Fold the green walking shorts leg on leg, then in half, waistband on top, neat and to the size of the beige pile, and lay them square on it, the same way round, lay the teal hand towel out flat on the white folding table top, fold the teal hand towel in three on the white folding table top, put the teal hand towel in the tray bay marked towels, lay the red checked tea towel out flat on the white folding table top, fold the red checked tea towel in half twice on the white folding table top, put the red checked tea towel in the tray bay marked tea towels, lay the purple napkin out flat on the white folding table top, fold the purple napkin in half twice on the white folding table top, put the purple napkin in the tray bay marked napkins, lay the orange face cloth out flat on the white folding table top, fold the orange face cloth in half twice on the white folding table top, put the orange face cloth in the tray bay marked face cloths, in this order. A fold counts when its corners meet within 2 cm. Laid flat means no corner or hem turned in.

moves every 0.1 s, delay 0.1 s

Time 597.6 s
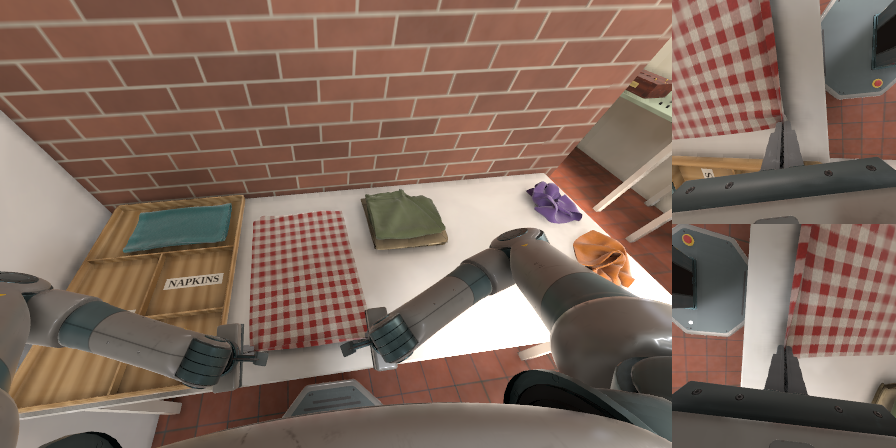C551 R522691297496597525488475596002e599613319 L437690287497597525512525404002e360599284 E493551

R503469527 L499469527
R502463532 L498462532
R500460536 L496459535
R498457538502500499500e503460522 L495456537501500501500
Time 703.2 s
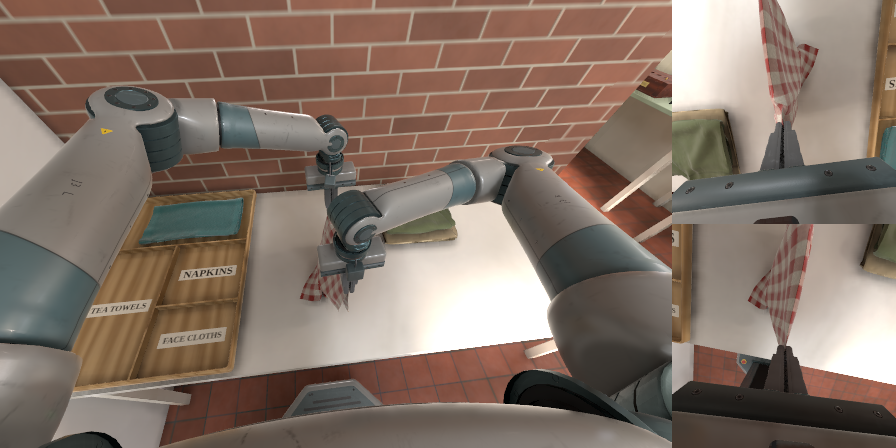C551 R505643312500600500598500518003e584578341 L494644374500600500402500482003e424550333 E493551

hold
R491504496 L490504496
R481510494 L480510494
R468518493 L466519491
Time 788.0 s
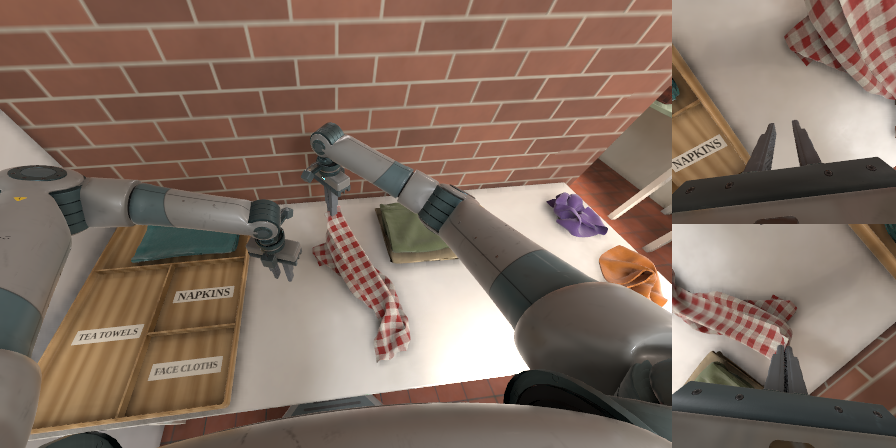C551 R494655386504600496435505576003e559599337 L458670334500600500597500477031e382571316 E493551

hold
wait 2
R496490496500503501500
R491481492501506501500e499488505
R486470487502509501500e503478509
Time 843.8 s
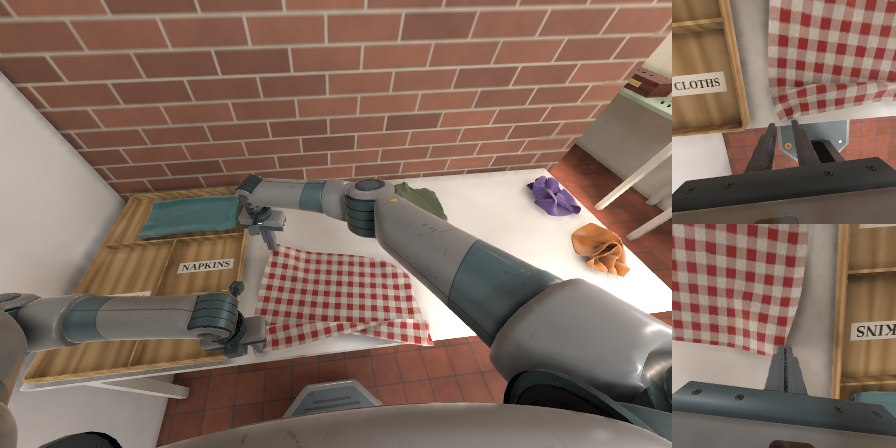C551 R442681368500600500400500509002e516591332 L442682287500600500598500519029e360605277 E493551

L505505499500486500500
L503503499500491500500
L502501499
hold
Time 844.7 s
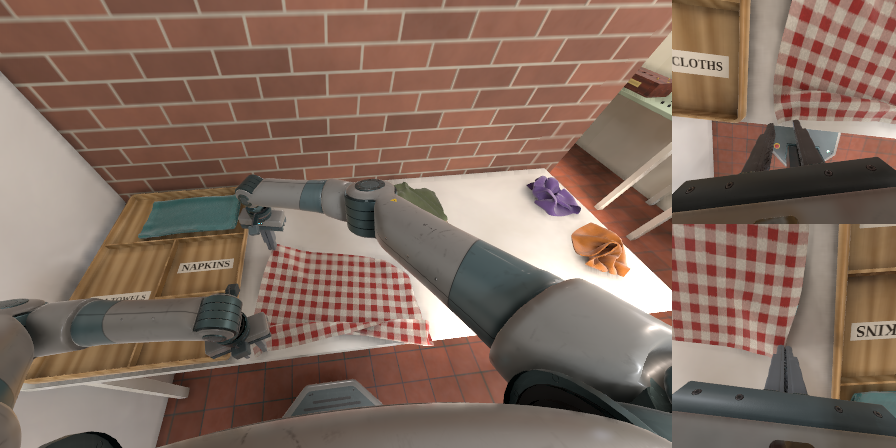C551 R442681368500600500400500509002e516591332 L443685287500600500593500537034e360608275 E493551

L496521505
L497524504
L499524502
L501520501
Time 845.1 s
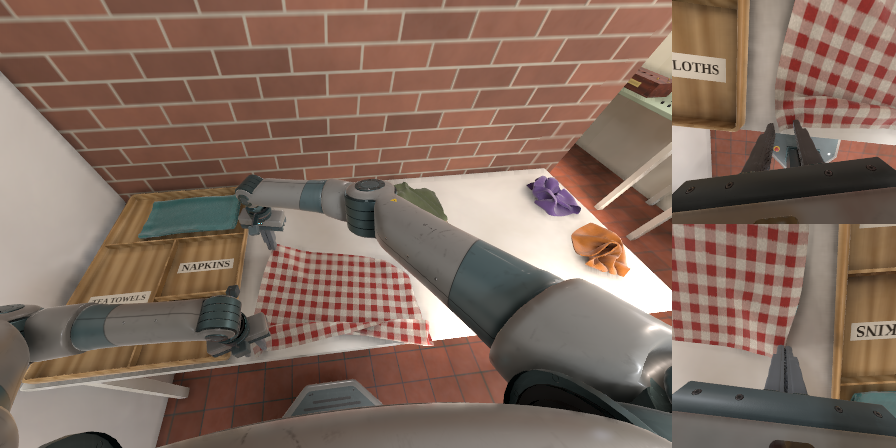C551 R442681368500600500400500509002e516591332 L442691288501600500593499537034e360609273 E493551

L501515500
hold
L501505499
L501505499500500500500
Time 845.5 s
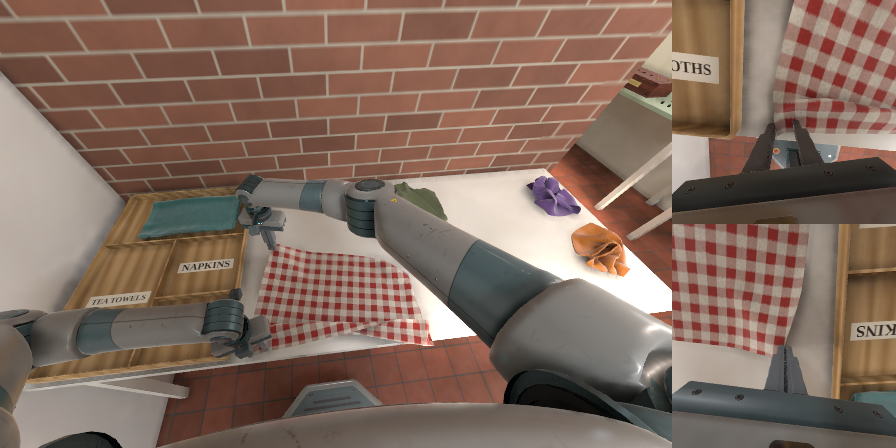C551 R442681368500600500400500509002e516591332 L442695289501600501593498537034e360611272 E493551

hold
hold
hold
L501505499500500501495
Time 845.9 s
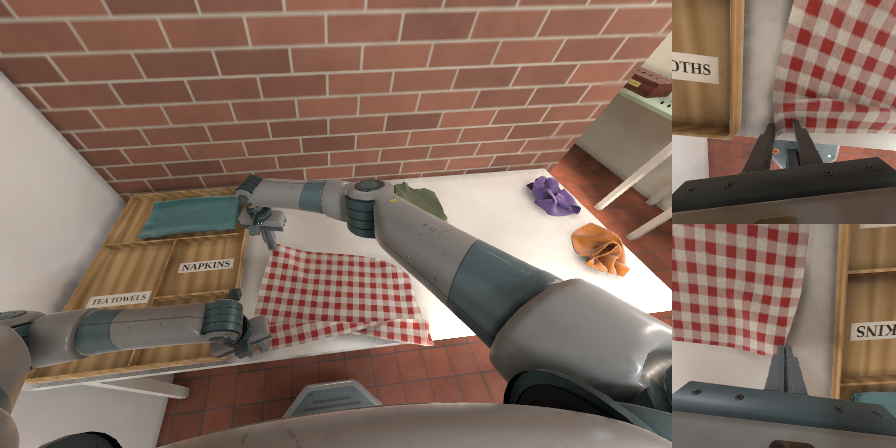C551 R442681369500600500400500509002e516591332 L442695289502600501593498537034e360610272 E493551

hold
hold
hold
L500504498499500501494
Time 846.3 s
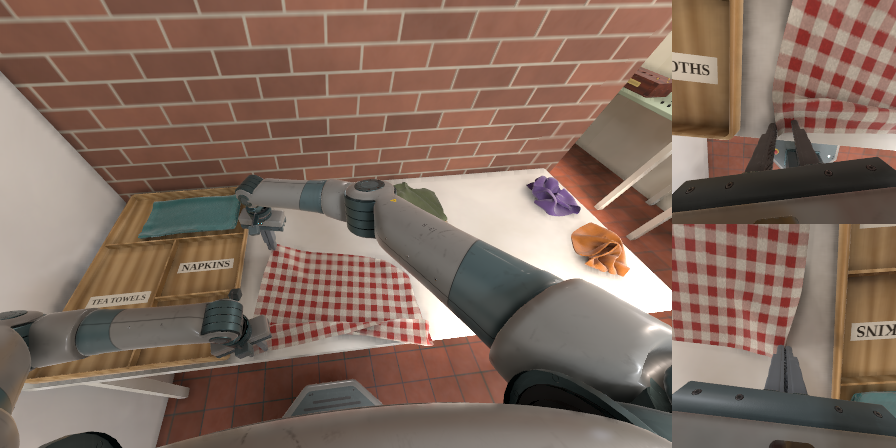C551 R442681369500600500400500509002e516591332 L442695289502600501593498536029e360610272 E493551

hold
hold
hold
L499504498500500501494
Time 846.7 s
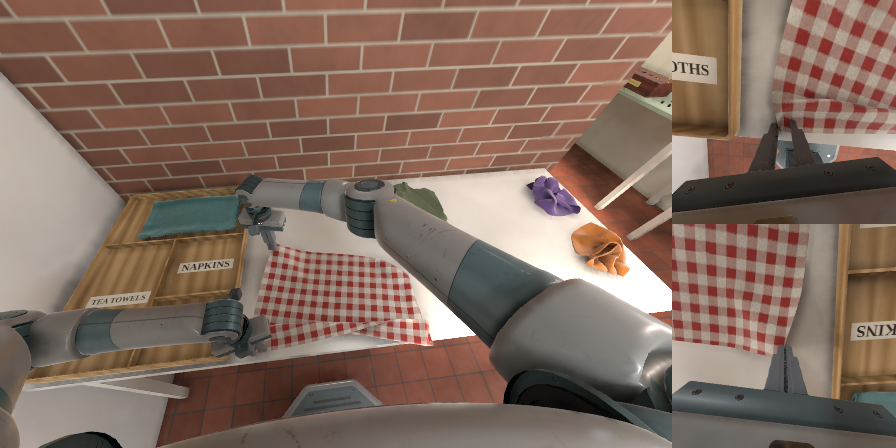C551 R442681368500600500400500509002e516591332 L442695289502600501593498536023e360610272 E493551

hold
L499505498
hold
L499505498499499501494
hold
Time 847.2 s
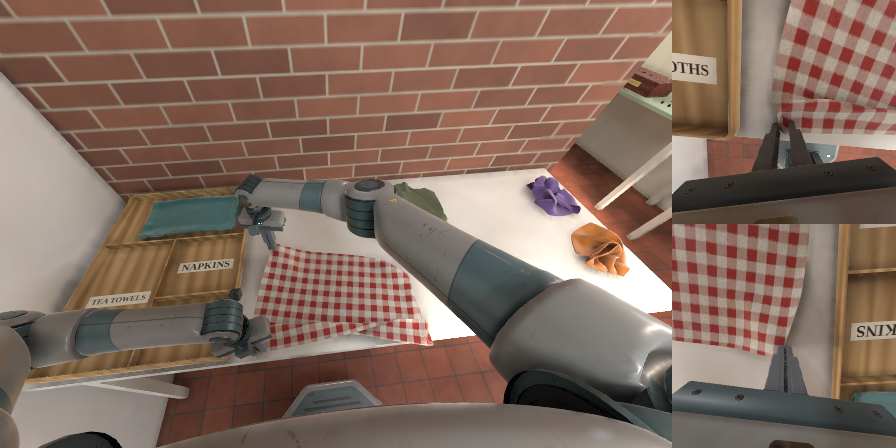C551 R442681368500600500400500509002e516591332 L442695289502600501593497536017e360610272 E493551

L499505498
hold
L499505498500500501496
hold
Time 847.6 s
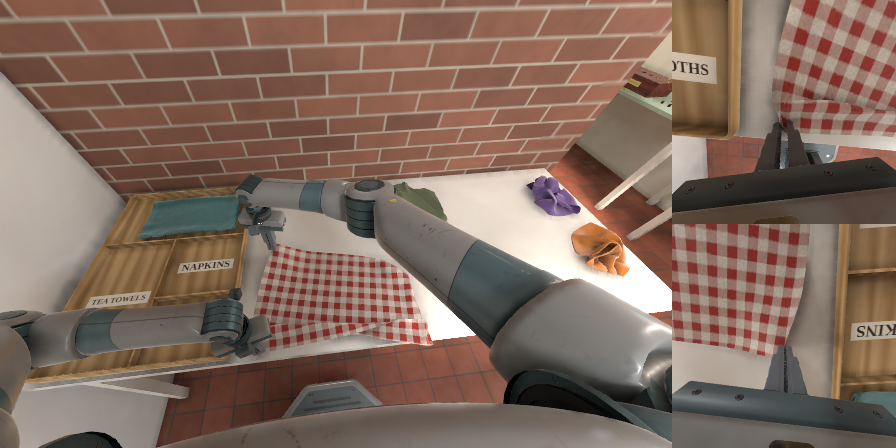C551 R442681369500600500400500509002e515591332 L442695289503600501593497537006e360611272 E493551

L499505498
hold
L499505498499500502495
hold
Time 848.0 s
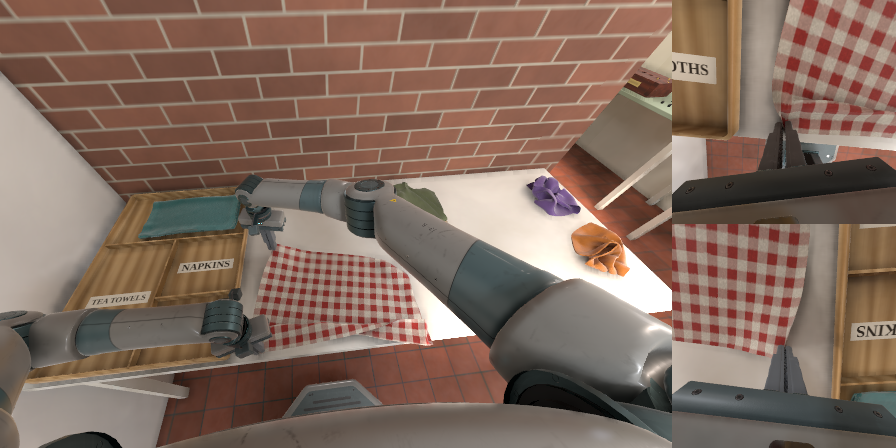C551 R442681368500600500400500509002e515591332 L442695289503600501593497537006e360611272 E493551

hold
L499505498
hold
hold
hold
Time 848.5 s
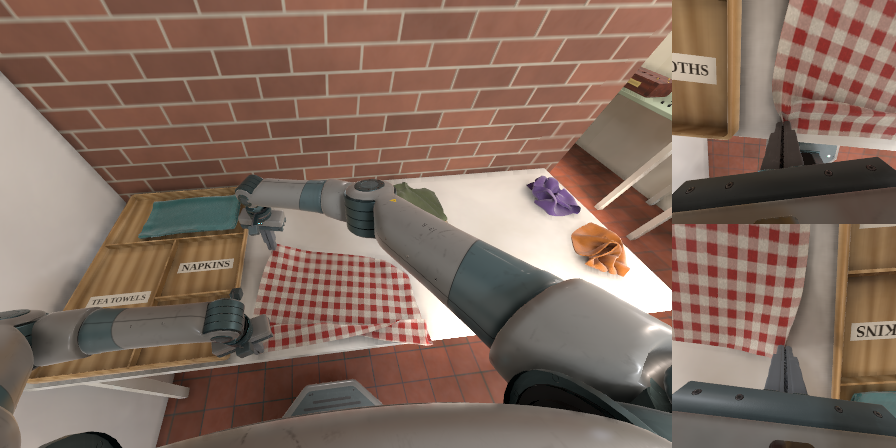C551 R442681368500600500400500509002e516591332 L442695289502600501593498537002e360611272 E493551

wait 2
L499503498
L499500498
L499496498500501500500e499496504
Re496497500 L499492498500502501500e498493505
L499485498500507501500
L500479498500513501500
L499475498500518501500
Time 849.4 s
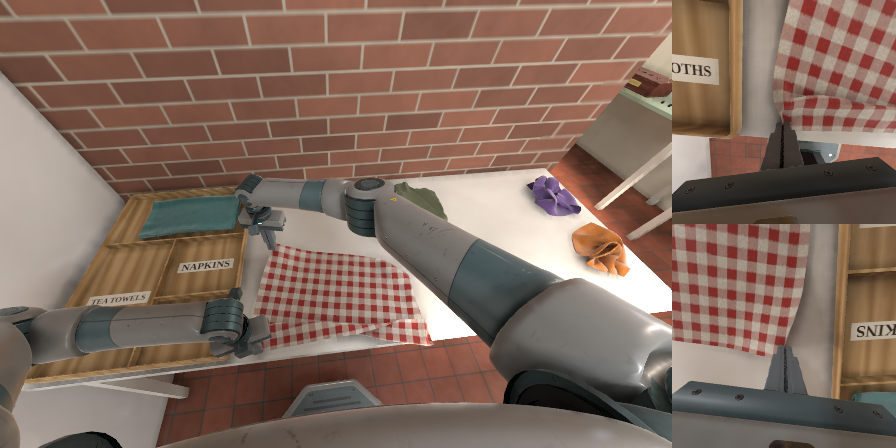C551 R442681368500600500400500509002e516590332 L442693289501600501594499534002e360609273 E493551

L497474497500519501500
L497475498499517501500
L497479498499514501500
R501499499
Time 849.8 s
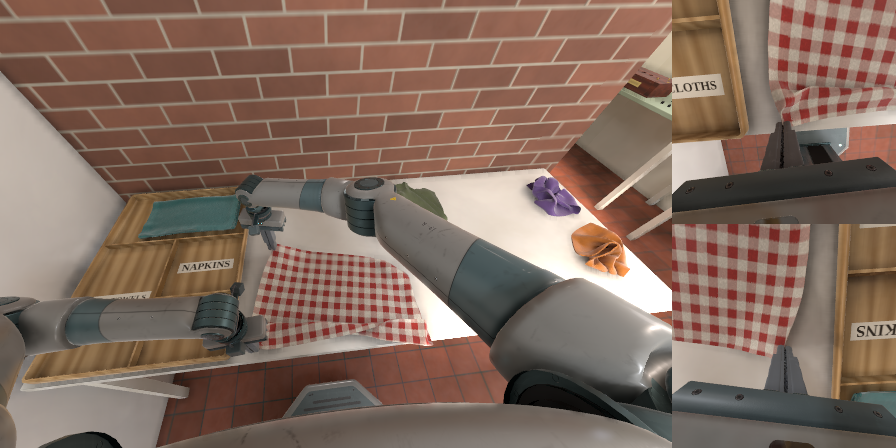C551 R442681368500600500400500509002e516590332 L441686288501600500599499516002e359605276 E493551

L499492499500505501500
hold
hold
L501499499
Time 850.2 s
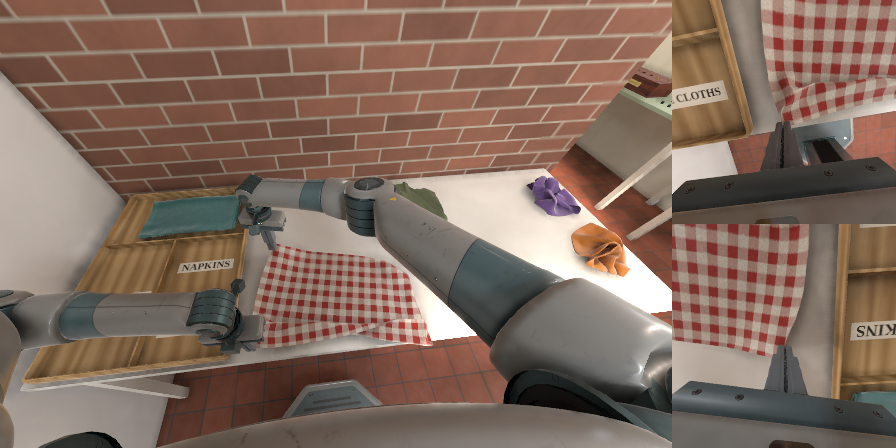C551 R442681368500600500400500509002e516590332 L440683288500600500600500508002e358603277 E493551

hold
R503498499500501500500 L501499500500501500500
R510494502500503500500 L500494504500504500500
R519488505500507500500 L498487510500507500500
R531480511500511500500 L497477518500512500500
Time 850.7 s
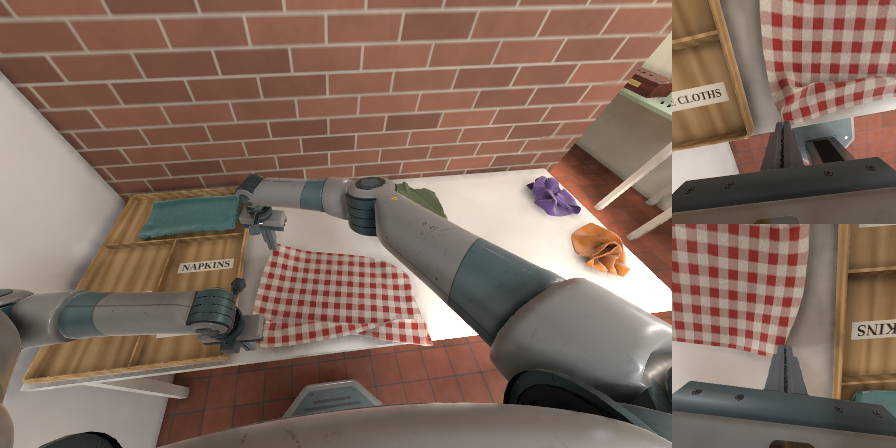C551 R443681369500600500401500511002e517590332 L440682289500600500600500506002e358602278 E493551

R540473514500514500500 L496469524500516500500
R547468515500516500500 L495464528500518500500e495466520
R549465512500517500500e551482520 L495461529500519501500e495464520
R548462510500518500500e551480518 L496459530500520501500e497464520
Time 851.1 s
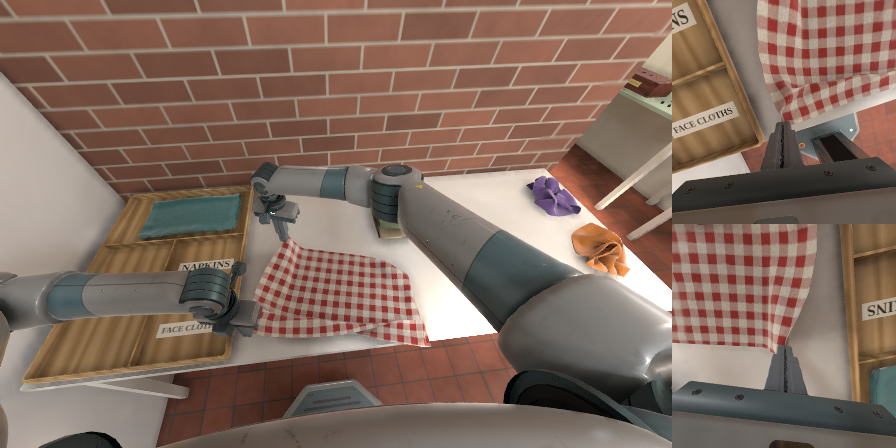C551 R455673373500600500403500525002e529587338 L439673297500600500599500490002e357595281 E493551

R548459508500519500500e551478515 L498458530501521501500e499464519
R550456508501520501500e553478513 L498456532501522501500
R553455508502520501500e556477510 L499454533502522501500
R553452508502521501500e556475508 L498451535503523502500
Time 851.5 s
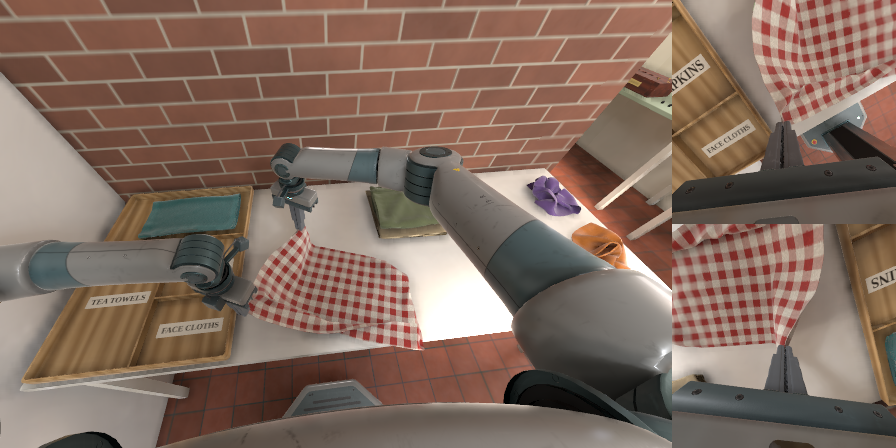C551 R472658377499600502412498547002e551578344 L437658308499600501594501465002e356581289 E493551

R552450507502521501500 L497449536503523502500
R549445506502521501500 L496447536504523502500
R548441504503521501500 L496446536503523501500
R547440505503521501500 L497445535503523501500
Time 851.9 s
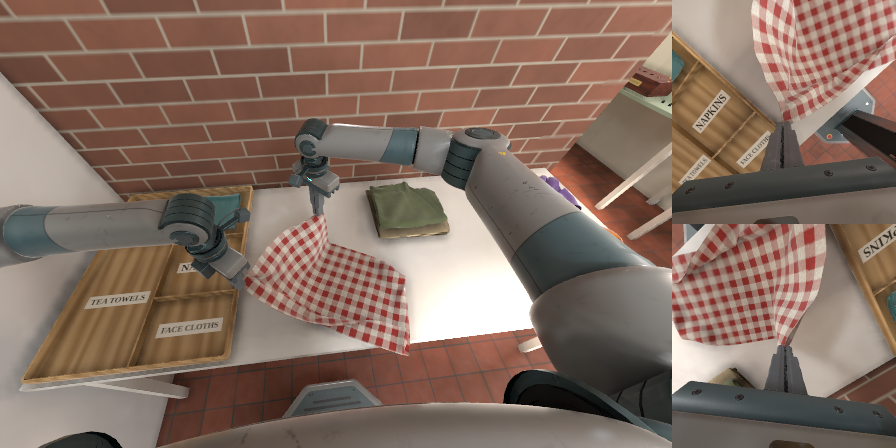C551 R485644379499600505423496564002e564572345 L436644318499600505584504445002e355572292 E493551

R546440506503521501500 L500443535504523502500
R542440505505520502500 L501442535506522503500
R537439503507519504500e539467494 L502441535508521505500
R534438500510518505500e540468492 L502440536511520506500e508462512
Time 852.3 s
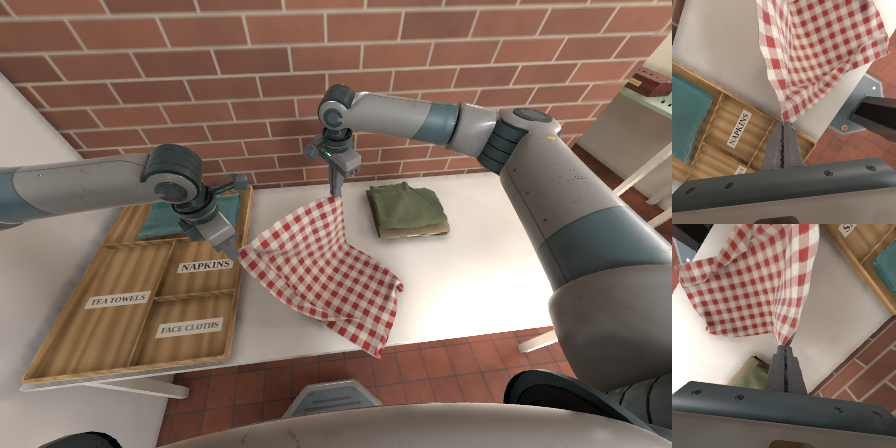C551 R500623381498599511441490580002e582560344 L435624331498599511566509425002e356558296 E493551

R533438498512517505500 L502438536512520507500
R532438495513517505500 L501436536514519507500
R530438493513517506500 L500435535514519507500
R526439493513517506500 L498435536514519507500
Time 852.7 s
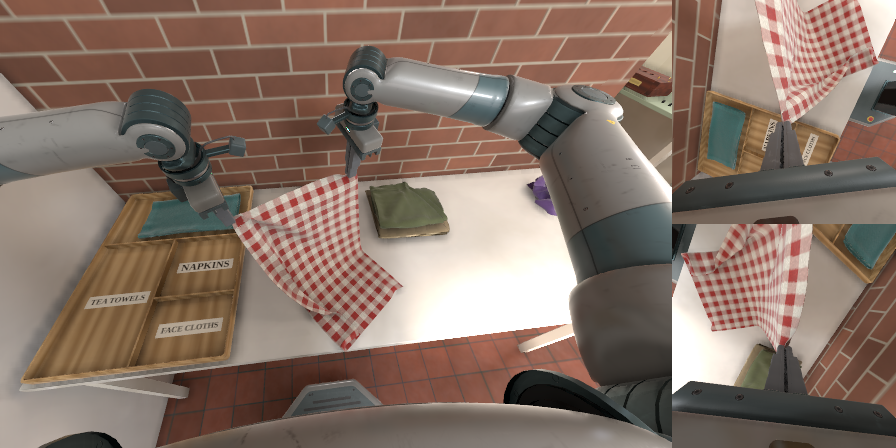C551 R509607380495597523456477587002e591552342 L435607341495597523550522416002e358548298 E493551

R522440494513516506500 L498435537514519507500
R518441496513516506500 L497436537514518507500
R513441497514514506500 L497437536515516507500e503471497
R509440499515512506500e509471492 L496438536516513507500
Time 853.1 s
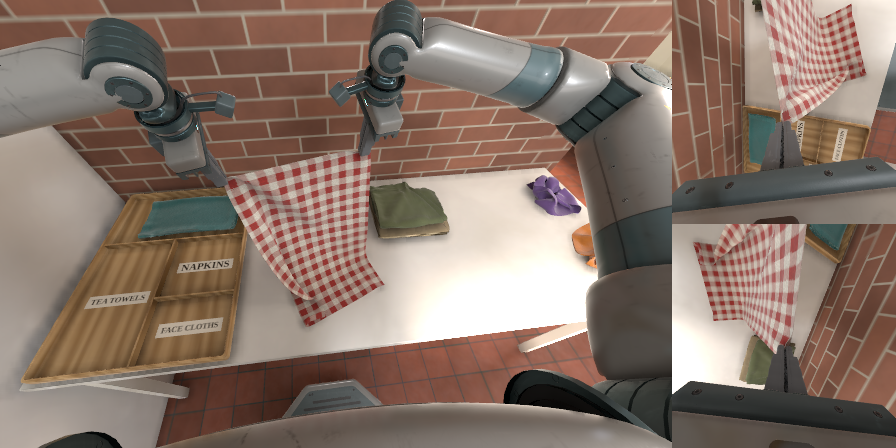C551 R516586379494592540476460588002e601542337 L434585354495592539528539412002e360536298 E493551

R505438503517509506500e506470493 L495437535517510507500
R503439507517507505500 L494438535518508507500
R502442512518506505500 L494440535519508507500
R501450515517505505500 L495449537518507507500
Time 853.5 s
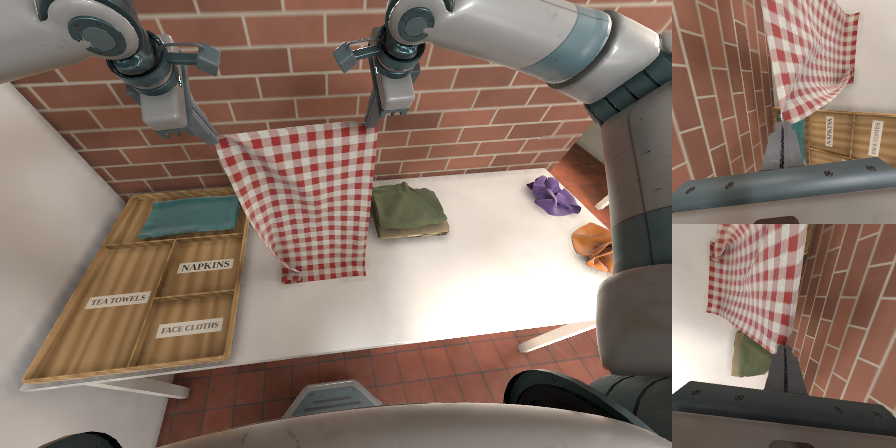C551 R517568381493582556486443581002e603534335 L433567366493583556515556419002e360529297 E493551

R501458518517504505500 L496458539517505506500
R500467523515503503500 L497468540516503504500
R500473527514502502500 L497474541514502503500
R499477533512501502500 L497479541513501502500
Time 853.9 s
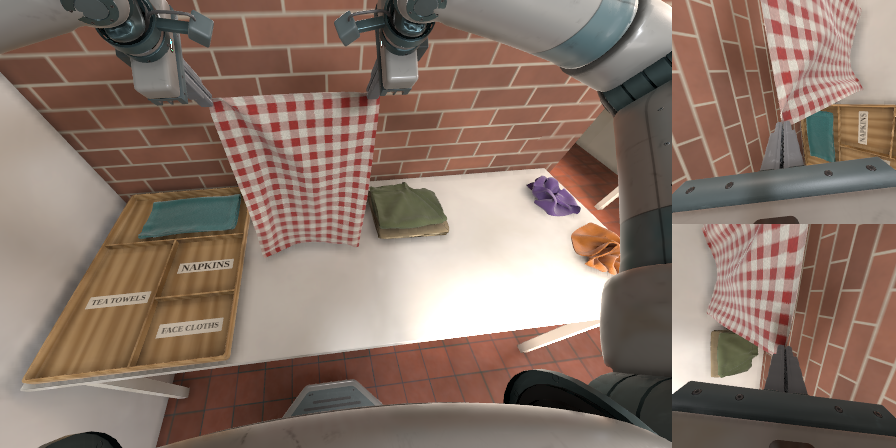C551 R517557387492573568491431572002e604531334 L432556377492573568509568428002e361527297 E493551

R498480538512500501500 L496482542513500502500
R496483543512500501500 L495485542513500502500
R495487545512500501500 L495488542512500501500
R495491542511500501500 L496491537511500501500
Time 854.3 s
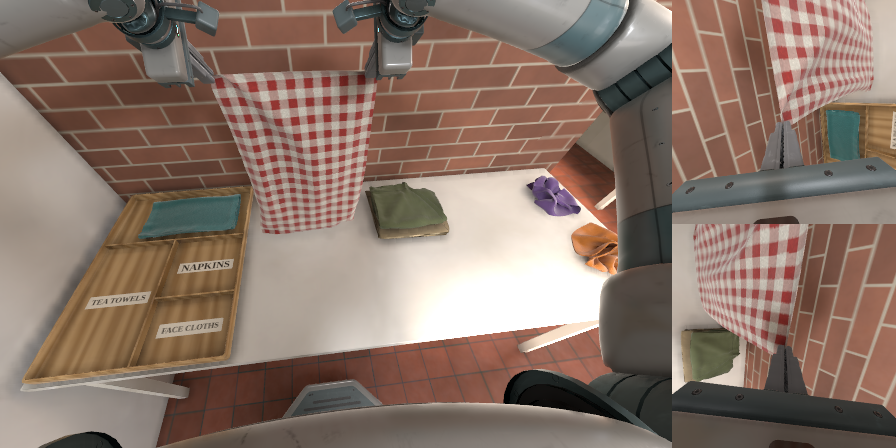C551 R516551401491563578493422562002e602532335 L430550392491562578507578438002e364528300 E493551

R495494534509500501500 L497494530509500501500e505507506
R497497522e496504503 L498497518e503504504
hold
L500498502
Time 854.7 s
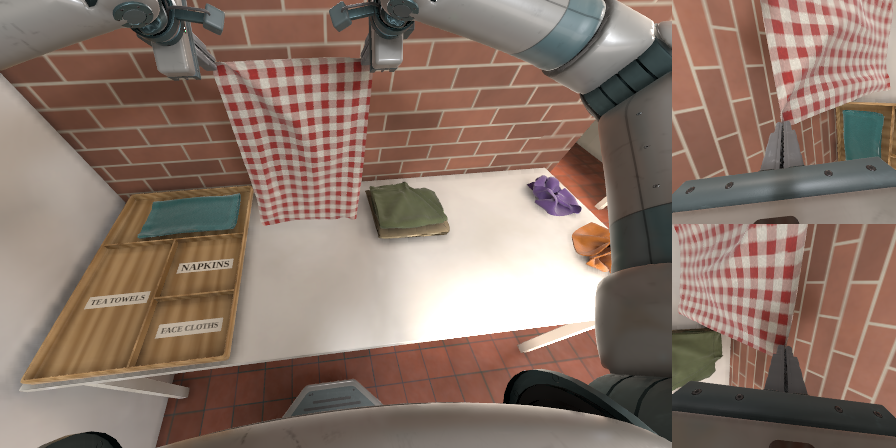C551 R514549409490557582494418557002e601533336 L429549399490556582506583444002e365529301 E493551

hold
hold
hold
hold
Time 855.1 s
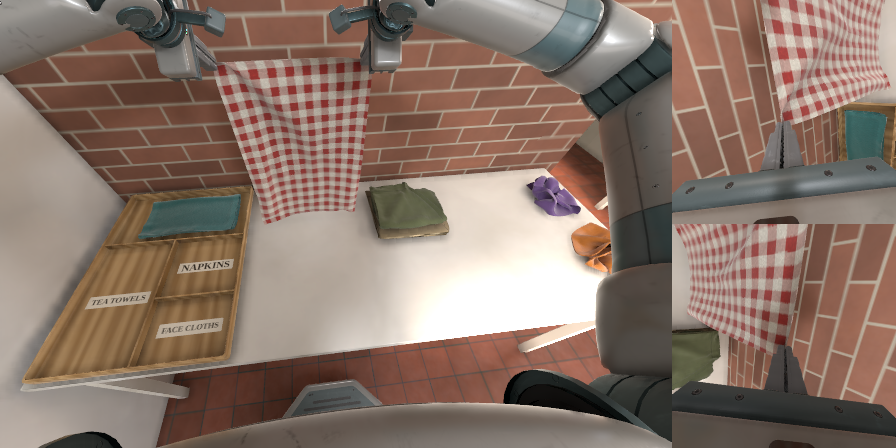C551 R514550410490556582494417556002e601533336 L429549400490556582506583444002e365530301 E493551

hold
L500499498
hold
hold
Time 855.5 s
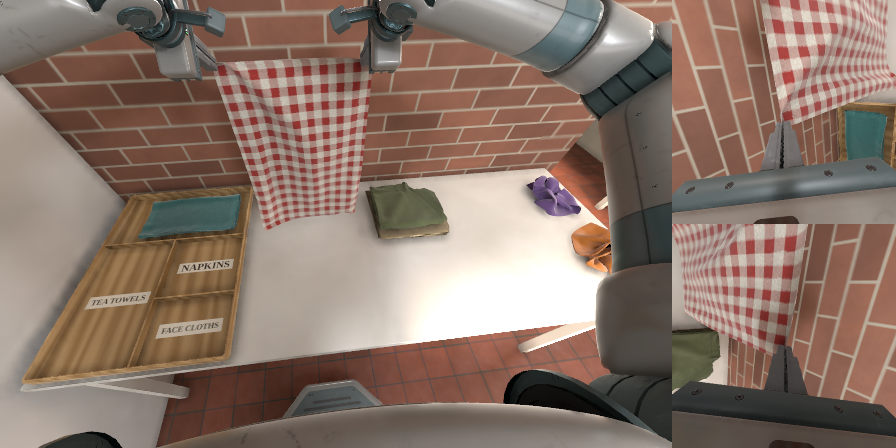C551 R514550410490556582494417556002e601533336 L429549400490556582506583444002e365530301 E493551

hold
R500499499
hold
B503501500
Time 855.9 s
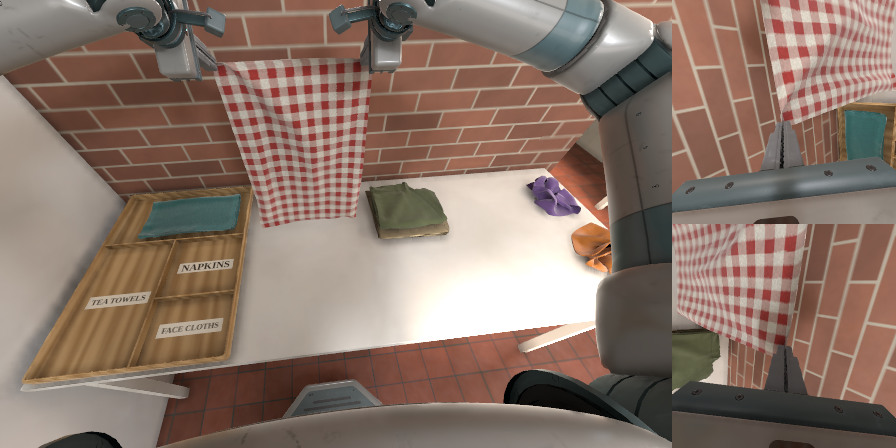C551 R514550410490556582494417556002e601533336 L429549400490556582506583444002e365530301 E493551

B511502500
B522504499
B532507498
B537508498
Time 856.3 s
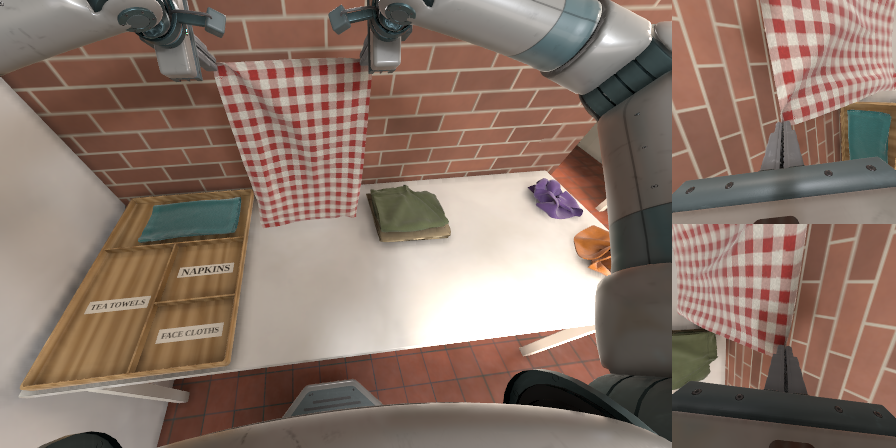C551 R514549411490556582494417556002e600533337 L429549401490556583506583445002e365530302 E493551

B536507499
L499498497 B528505499
B516503499
hold
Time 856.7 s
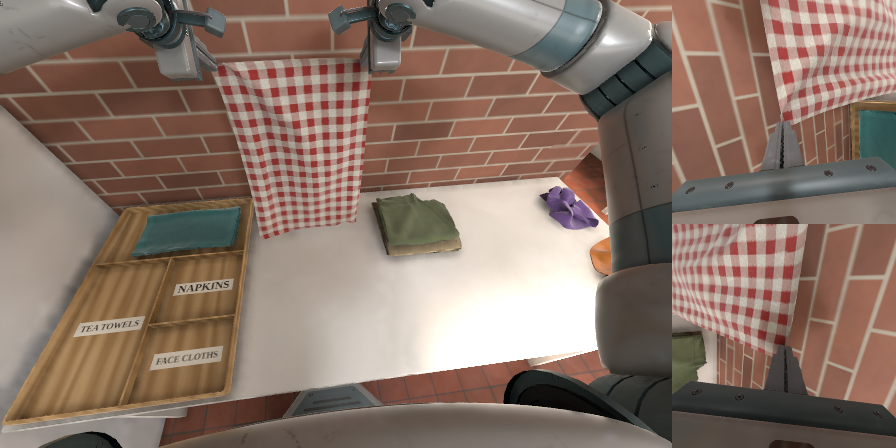C552 R514551409491557582493418556002e602533333 L429550399491557582506582444002e365529298 E493551

hold
hold
hold
hold
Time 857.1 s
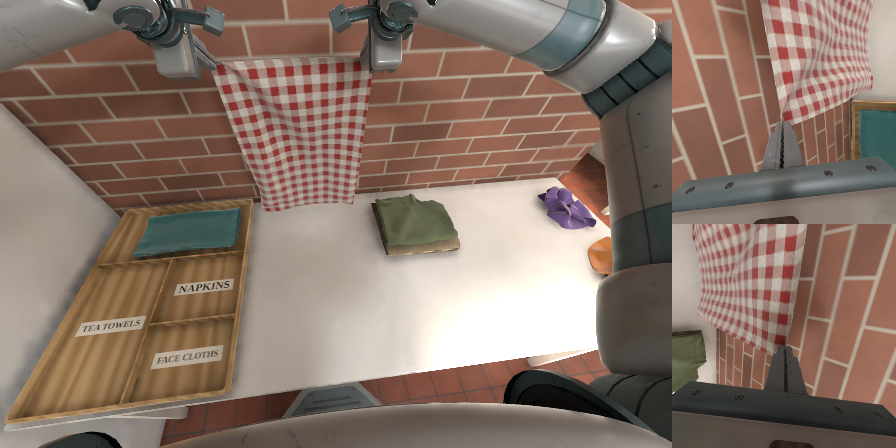C551 R514549410490556582494417555002e600533338 L429548399490555583506583445002e364530303 E493551

hold
hold
R501496495501500500500
hold
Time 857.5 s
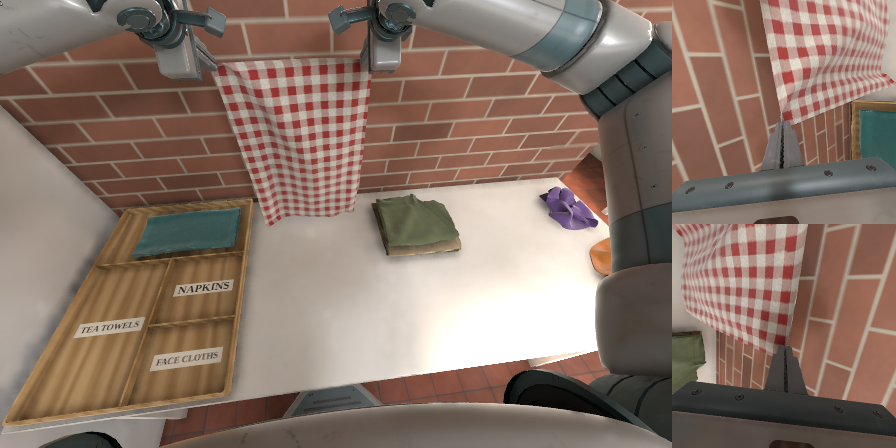C551 R514550410490556582494417556002e601533335 L429549399490556582506583444002e365530301 E493551

hold
hold
hold
hold
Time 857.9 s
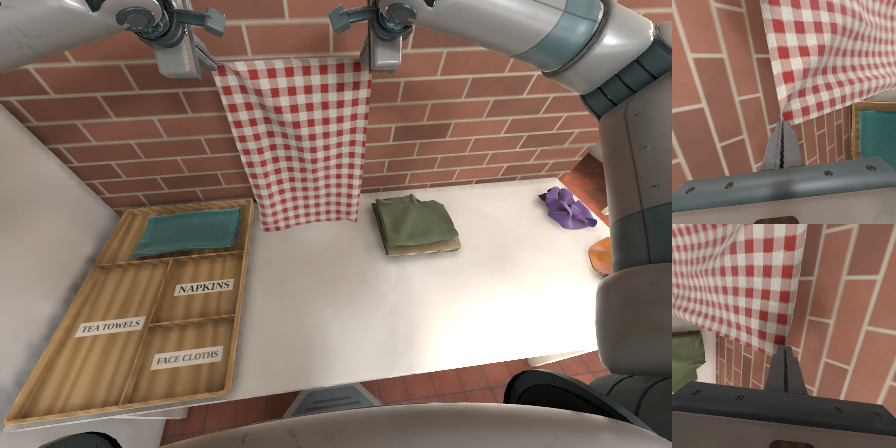C551 R514550410490556582494417556002e601533336 L429549400490556582506583444002e364530302 E493551

hold
hold
hold
hold
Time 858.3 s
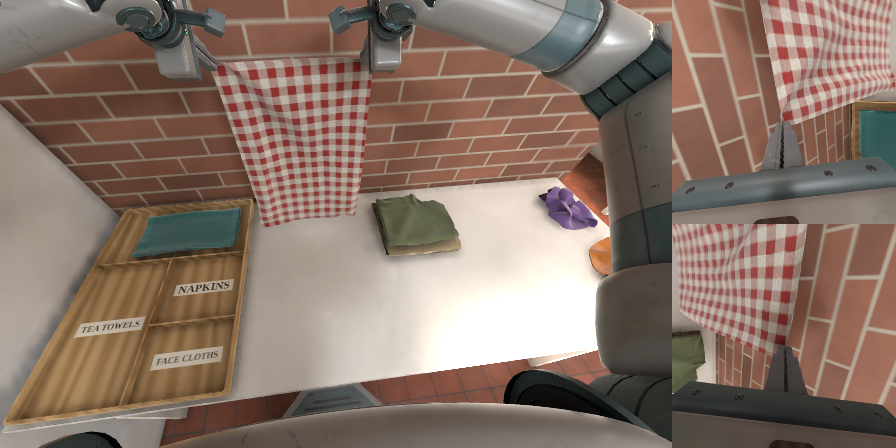C551 R514550410490556582494417556002e601533336 L429549400490556582506583444002e365530301 E493551

hold
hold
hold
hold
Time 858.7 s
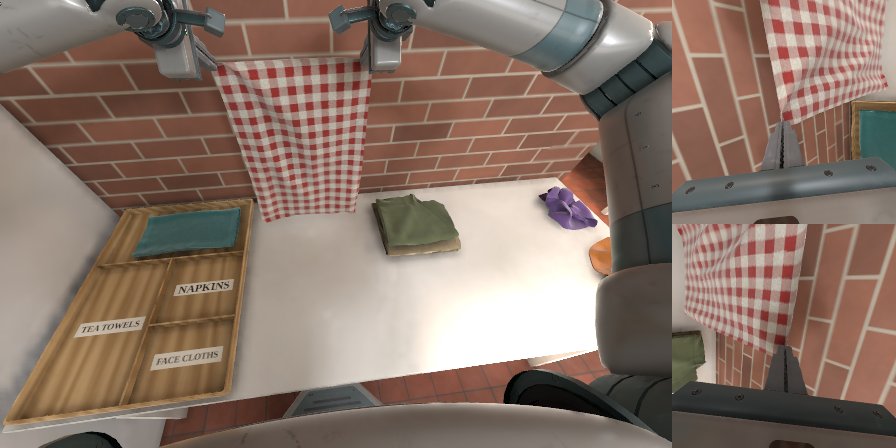C551 R514550410490556582494417556002e601533336 L429549400490556582506583444002e365530301 E493551

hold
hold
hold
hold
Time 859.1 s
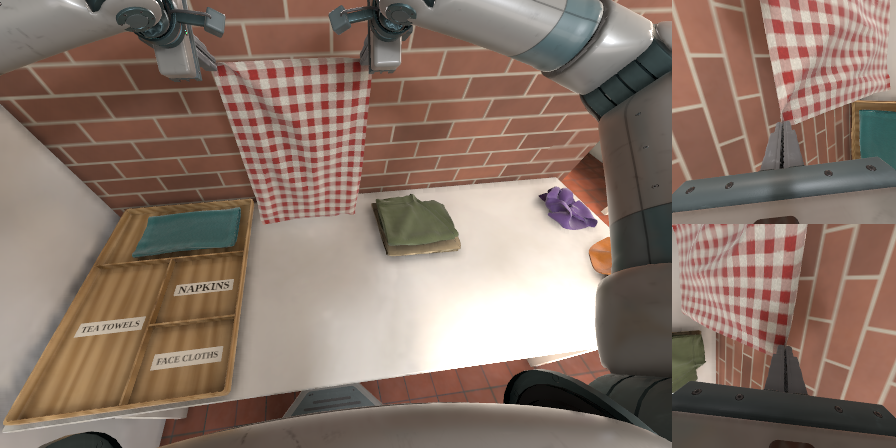C551 R514550410490556582494417556002e601533336 L429549400490556582506583444002e365530301 E493551

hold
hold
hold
R503498503501500500500 L501498503
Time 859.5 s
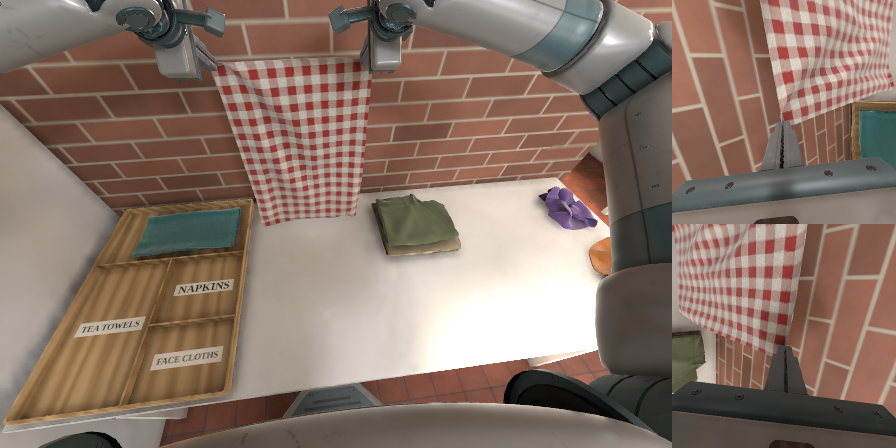C551 R514550410490556582494417556002e601533336 L429549400490556582506583444002e365530301 E493551

R506497508 L502496507501500500500
R510498512 L504496511502499500500
R511498513502499500500 L504495512
R509499509
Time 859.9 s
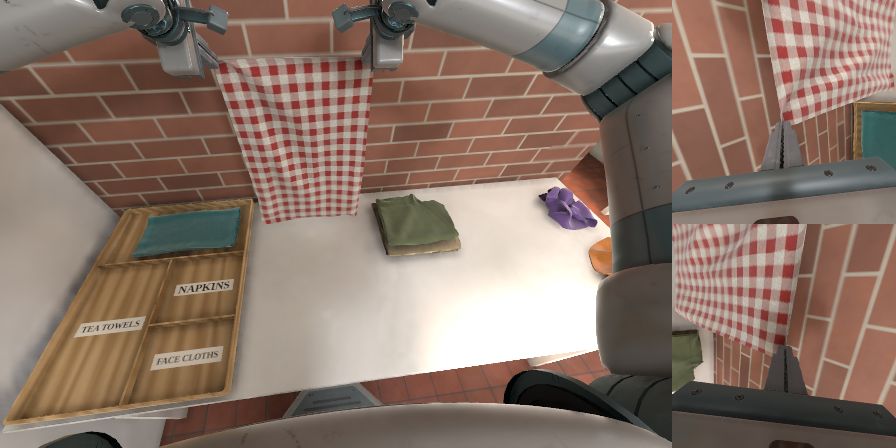C551 R516549413490555583493417555002e602533336 L430549402490555583506583445002e366530302 E493551

L502497504
hold
hold
R501498499500501500500
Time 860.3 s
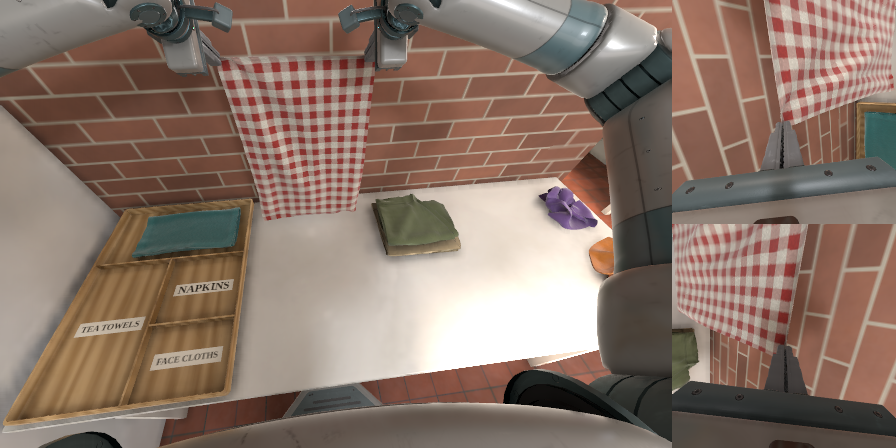C551 R517549415489554583493416554002e603535335 L431548404490555583507584446002e367530304 E493551

hold
hold
hold
hold
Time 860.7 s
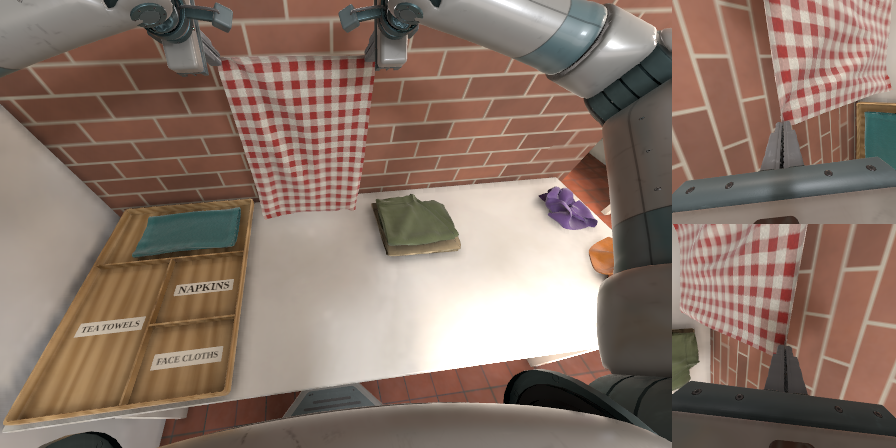C551 R517549415489555583494416554002e603535335 L431548404490555583507584446002e367530304 E493551

hold
hold
R503505486499500499500 L500505486499500500500
R505512473496500499500 L501513473496500500500
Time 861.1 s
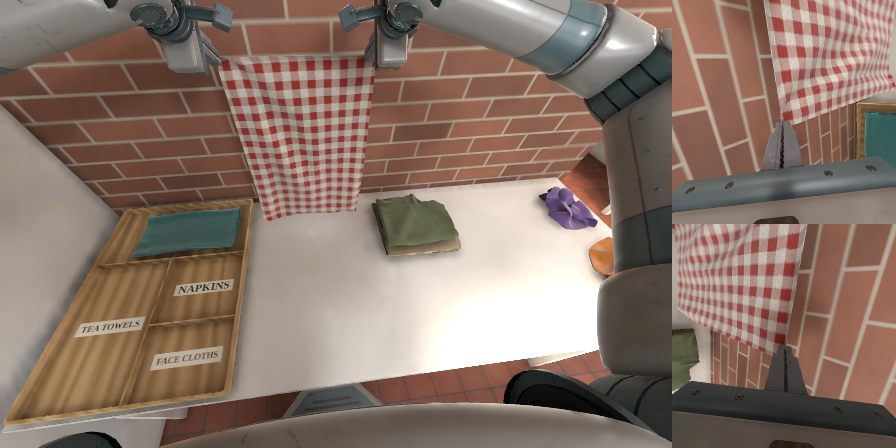C551 R517549415489555583494416554002e603535335 L431548404490555583507584446002e367530304 E493551

R507522456493500499500 L503523456493500500500
R508529443490501499500 L504530444490500499500
R510535436488501498500 L507536436487500499500e489503490
R510538434485501498500 L509540432485500498500
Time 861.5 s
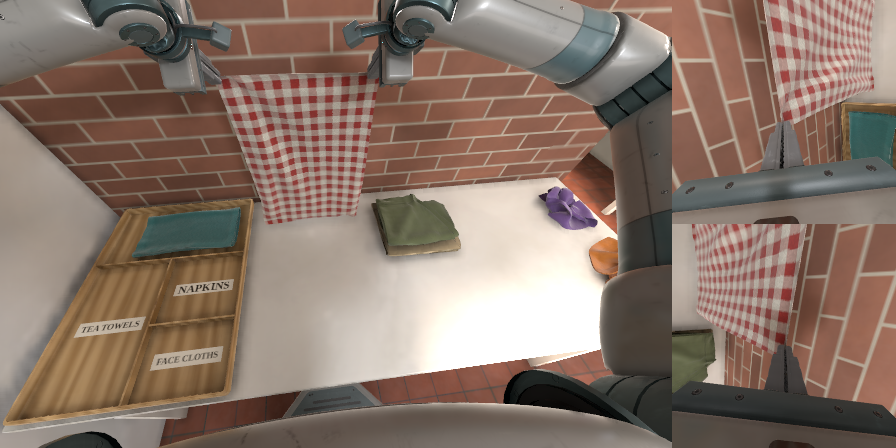C551 R519558400489562578493421561002e607536333 L432557389491562578507579439002e363532300 E493551

R510541434484501497500e511504495 L509543432483499498500
R509544435482500497500 L508546434482499498500
R508549436480500497500 L507549436480500499500
R508554437479500497500 L507551437479500498500
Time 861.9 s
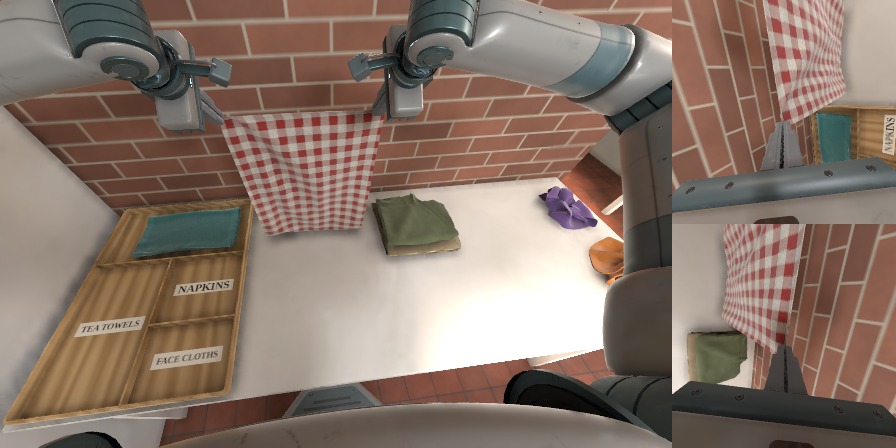C551 R521571381491574566491433574002e610538332 L435570370492574567509567426002e361533299 E493551

R507557438478501497500 L506554439478500498500e496513499
R507557439478501496500 L504554441477500498500
R507557441478500496500 L504553442478500498500
R508555443479500497500 L504552443479500498500
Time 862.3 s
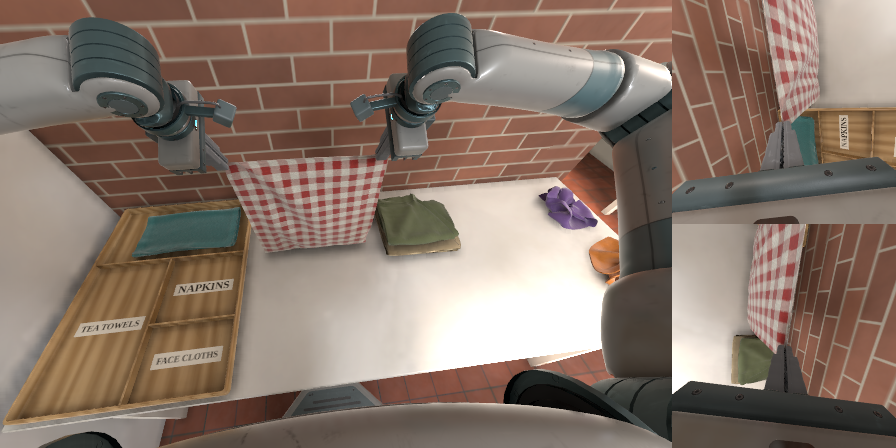C551 R523586365493586551490449585002e611542332 L436585354494586551510551415002e359536298 E493551

R508553446481500497500 L505551444481500498500
R508550447482500497500 L506551446482500498500
R507548448483500497500 L507550447483500498500
R507547449484500498500 L507550448483500498500
